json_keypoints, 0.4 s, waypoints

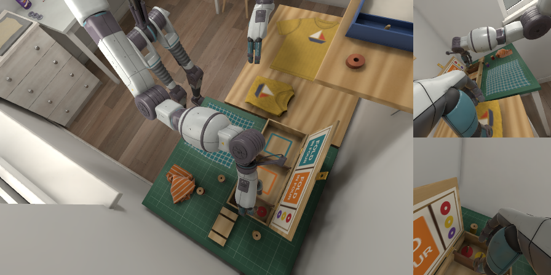R 902 -387 906, 30 6 -95, 22 -98 1, 37, tips 22 29 153, 30 87 154, 5 87 154. L 564 82 1004, 4 -8 -100, -50 86 -9, 56, tips 21 -20 153, 30 -96 155, 6 -96 154. Base. Camera 878 -437 1666, -34 16 -93, 76 62 -17
{"right": {"points": [866.2, -393.8, 1020.1, 895.8, -358.9, 905.5, 908.3, -414.9, 906.0], "thumb": [21.7, 29.3, 152.8], "index": [29.9, 87.1, 154.2], "middle": [5.5, 87.1, 154.3]}, "left": {"points": [558.5, 91.0, 1123.3, 544.9, 114.5, 1000.4, 582.7, 49.2, 1007.1], "thumb": [21.2, -19.7, 153.1], "index": [29.8, -95.8, 154.6], "middle": [6.0, -95.9, 154.1]}, "base": [0.0, 0.0, 0.000]}

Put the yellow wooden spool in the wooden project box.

{"right": {"points": [899.1, -422.0, 1048.2, 908.7, -387.2, 930.3, 929.8, -440.3, 930.2], "thumb": [21.8, 29.2, 152.9], "index": [29.9, 87.2, 154.2], "middle": [5.5, 86.3, 154.3]}, "left": {"points": [559.2, 90.4, 1122.7, 544.8, 114.1, 999.9, 583.4, 49.1, 1006.2], "thumb": [20.8, -19.8, 153.3], "index": [29.7, -95.3, 154.8], "middle": [5.9, -96.2, 154.5]}, "base": [0.2, 0.3, 0.000]}
